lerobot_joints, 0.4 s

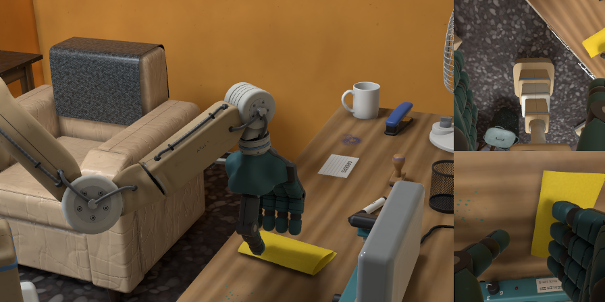R joints 28 29 90 28 -110 -33, 560 -371 89, 10 -2 -99, 75 65 6, 54, tips 0 -40 181, 43 39 184, 14 39 184, -14 39 184, -43 39 184. L joints 118 9 0 22 -112 107, 651 47 527, 2 0 -100, 0 -100 0, 156, tips 0 97 180, 43 -93 183, 14 -93 183, -14 -93 183, -43 -93 183. Torso joints 650. Camera 82 -1476 795, 31 86 -40, 93 -36 -3
{"right_j1.pos": 28.1, "right_j2.pos": 28.5, "right_j3.pos": 89.6, "right_j4.pos": 28.2, "right_j5.pos": -110.4, "right_j6.pos": -33.0, "right_grip.pos": 34, "right_thumb_x.pos": 0.0, "right_thumb_y.pos": -40.3, "right_thumb_z.pos": 180.6, "right_index_x.pos": 42.7, "right_index_y.pos": 39.0, "right_index_z.pos": 183.8, "right_middle_x.pos": 14.2, "right_middle_y.pos": 39.0, "right_middle_z.pos": 183.8, "right_ring_x.pos": -14.2, "right_ring_y.pos": 39.0, "right_ring_z.pos": 183.8, "right_little_x.pos": -42.7, "right_little_y.pos": 39.0, "right_little_z.pos": 183.8, "left_j1.pos": 118.2, "left_j2.pos": 9.3, "left_j3.pos": -0.1, "left_j4.pos": 22.5, "left_j5.pos": -112.4, "left_j6.pos": 106.8, "left_grip.pos": 100, "left_thumb_x.pos": 0.0, "left_thumb_y.pos": 96.6, "left_thumb_z.pos": 180.2, "left_index_x.pos": 42.7, "left_index_y.pos": -93.4, "left_index_z.pos": 183.4, "left_middle_x.pos": 14.2, "left_middle_y.pos": -93.4, "left_middle_z.pos": 183.4, "left_ring_x.pos": -14.2, "left_ring_y.pos": -93.4, "left_ring_z.pos": 183.4, "left_little_x.pos": -42.7, "left_little_y.pos": -93.4, "left_little_z.pos": 183.4, "t1.pos": 650.2}

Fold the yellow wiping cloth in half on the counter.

{"right_j1.pos": 15.8, "right_j2.pos": 44.1, "right_j3.pos": 108.5, "right_j4.pos": 47.4, "right_j5.pos": -103.0, "right_j6.pos": -22.5, "right_grip.pos": 38, "right_thumb_x.pos": 0.0, "right_thumb_y.pos": -44.7, "right_thumb_z.pos": 180.5, "right_index_x.pos": 42.7, "right_index_y.pos": 41.4, "right_index_z.pos": 183.7, "right_middle_x.pos": 14.2, "right_middle_y.pos": 41.4, "right_middle_z.pos": 183.7, "right_ring_x.pos": -14.2, "right_ring_y.pos": 41.4, "right_ring_z.pos": 183.7, "right_little_x.pos": -42.7, "right_little_y.pos": 41.4, "right_little_z.pos": 183.7, "left_j1.pos": 117.9, "left_j2.pos": 9.4, "left_j3.pos": 0.0, "left_j4.pos": 22.4, "left_j5.pos": -112.5, "left_j6.pos": 106.8, "left_grip.pos": 100, "left_thumb_x.pos": 0.0, "left_thumb_y.pos": 96.6, "left_thumb_z.pos": 180.2, "left_index_x.pos": 42.7, "left_index_y.pos": -93.4, "left_index_z.pos": 183.4, "left_middle_x.pos": 14.2, "left_middle_y.pos": -93.4, "left_middle_z.pos": 183.4, "left_ring_x.pos": -14.2, "left_ring_y.pos": -93.4, "left_ring_z.pos": 183.4, "left_little_x.pos": -42.7, "left_little_y.pos": -93.4, "left_little_z.pos": 183.4, "t1.pos": 650.2}
